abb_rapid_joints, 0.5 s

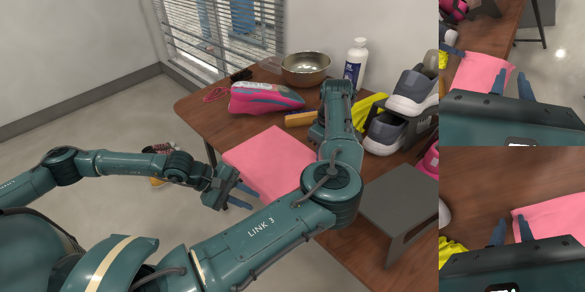R joints 91 54 -93 49 92 -89 -48, 542 -514 20, -1 1 -100, -68 74 1, 27. L joints 79 -14 -92 76 -107 39 -46, 377 -319 20, 7 -75 -65, -64 47 -61, 26. Torso joints 205. Camera -18 -404 579, 71 25 -66, 19 -97 -16
T_ROB_R: MoveAbsJ [91.1,54.5,-92.7,49.2,92.5,-89.4,-48.0], vmax, fine, tool0;
T_ROB_R: g_MoveTo 26.5;
T_ROB_L: MoveAbsJ [78.7,-13.5,-92.2,75.6,-106.5,38.7,-45.9], vmax, fine, tool0;
T_ROB_L: g_MoveTo 25.8;
Set_torso [205.0];

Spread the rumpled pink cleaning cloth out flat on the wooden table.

T_ROB_R: MoveAbsJ [93.9,55.0,-91.8,53.0,91.9,-92.7,-43.7], vmax, fine, tool0;
T_ROB_R: g_MoveTo 65.4;
T_ROB_L: MoveAbsJ [85.0,-9.0,-92.3,83.0,-105.7,43.0,-51.8], vmax, fine, tool0;
T_ROB_L: g_MoveTo 30.8;
Set_torso [207.5];
